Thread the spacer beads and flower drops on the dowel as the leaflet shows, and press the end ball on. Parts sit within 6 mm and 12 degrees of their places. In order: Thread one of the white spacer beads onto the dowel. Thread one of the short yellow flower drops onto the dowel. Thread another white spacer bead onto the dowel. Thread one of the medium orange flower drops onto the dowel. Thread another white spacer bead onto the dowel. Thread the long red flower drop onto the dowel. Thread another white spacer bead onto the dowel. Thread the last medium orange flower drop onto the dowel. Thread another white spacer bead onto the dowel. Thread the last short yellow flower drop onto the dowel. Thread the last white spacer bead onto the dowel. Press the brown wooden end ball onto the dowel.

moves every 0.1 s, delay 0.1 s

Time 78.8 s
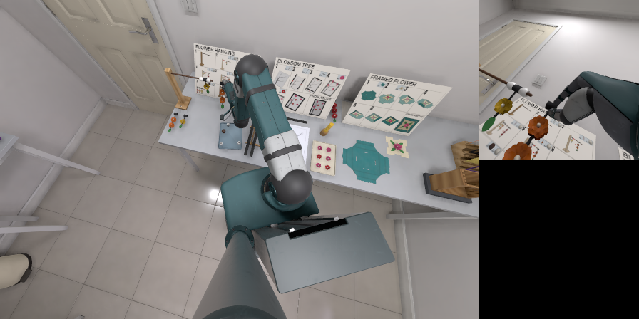C569 R480662424463535586497407536004t516533624i516559626m507545562e510584351

R491500503
hold
hold
hold
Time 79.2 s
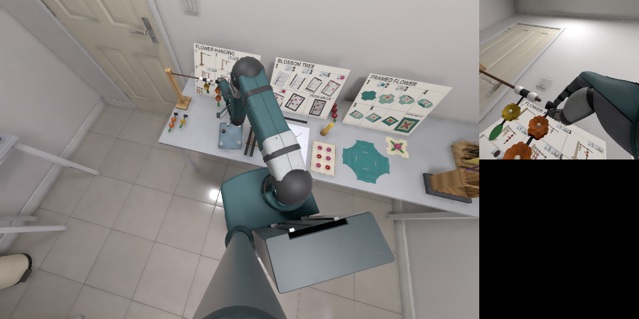C569 R475661426461535586495407536004t516533624i516559626m507545562e508585350

R500500500500500500500
hold
R499500500501500500500
R496502500509500500500
R492505500517501500500
R491505500516501501500
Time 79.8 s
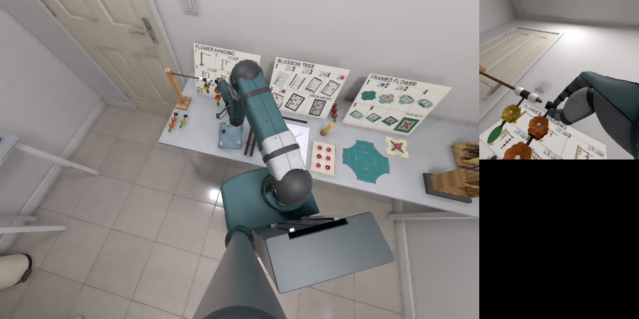C569 R474661427462527588495404527004t516533624i516559626m507545562e508587351

R492502500509500501500
R493500501504499500500
R493500501
R492501502500499500500
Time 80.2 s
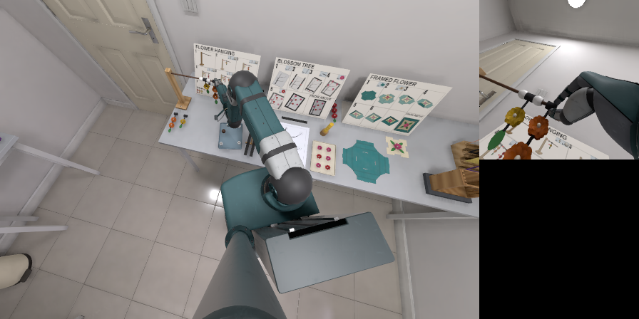C569 R470662427462516591496401515004t516533624i516559626m507545562e505597352

R491500503
R490500503500498500500
R488500503t501508498i502490497
R487501504500498500500
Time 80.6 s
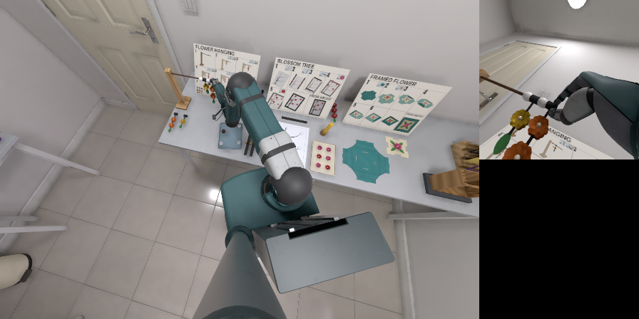C569 R466662428460515590496401515004t516533624i516559626m507545562e503598351

R488501504
R493501503
hold
hold
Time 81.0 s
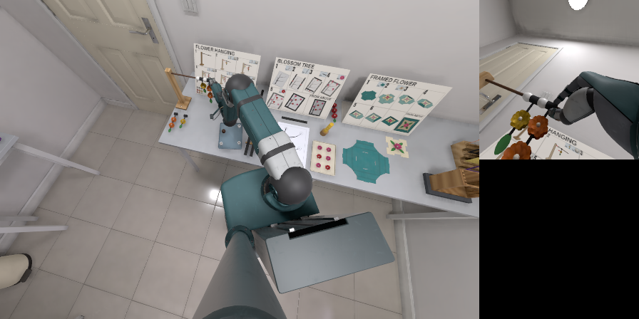C569 R463662429458515590495401515004t516533624i516559626m507545562e502599351

hold
Rt500504499i500495499
Rt501500500i500499500
R500501501t500498500i500502500
R502500501t500496500i500504499
R505500500t500492500i500509499m500500502
